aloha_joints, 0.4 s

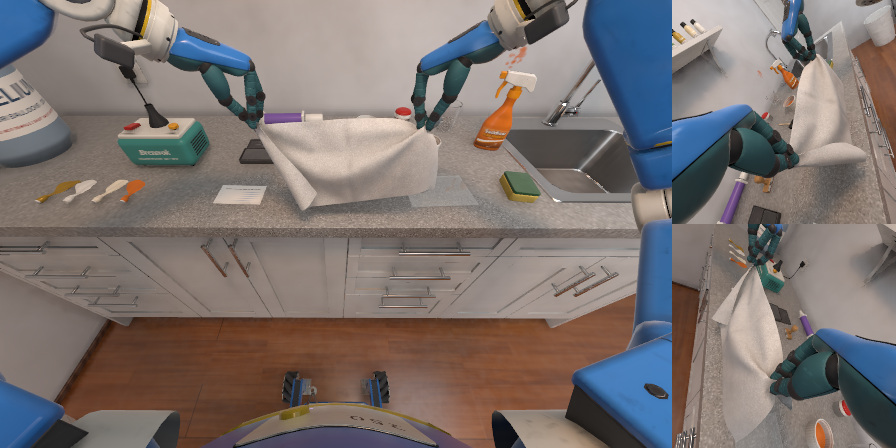R joints 68 61 -22 106 93 -93 9, 528 -161 1147, 0 1 -100, 67 74 1, 0, tips 15 42 125, 22 53 126, 5 52 126. L joints 81 81 -50 109 113 -62 -4, 530 148 1148, 10 -14 -98, -56 81 -17, 0, tips 12 -46 123, 21 -43 123, 4 -51 127. Torso joints 538. Base. Head 0 49. Camera 132 0 1325, 66 0 -75, 0 -100 0
[1.419, 1.414, -0.871, 1.907, 1.977, -1.078, -0.073, 0.00, 0.012, -0.046, 0.123, 0.021, -0.043, 0.123, 0.004, -0.051, 0.127, 1.187, 1.071, -0.376, 1.848, 1.615, -1.627, 0.165, 0.00, 0.015, 0.042, 0.125, 0.022, 0.053, 0.126, 0.005, 0.052, 0.126, 0.538, 0.000, 0.000, 0.000, -0.001, 0.850]

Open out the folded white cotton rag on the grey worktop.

[1.419, 1.414, -0.871, 1.907, 1.977, -1.077, -0.073, 0.00, 0.019, -0.072, 0.110, 0.019, -0.029, 0.116, 0.005, -0.037, 0.120, 1.187, 1.071, -0.376, 1.848, 1.615, -1.627, 0.165, 0.00, 0.019, 0.073, 0.111, 0.019, 0.032, 0.116, 0.005, 0.042, 0.120, 0.538, 0.000, 0.000, 0.000, -0.001, 0.850]
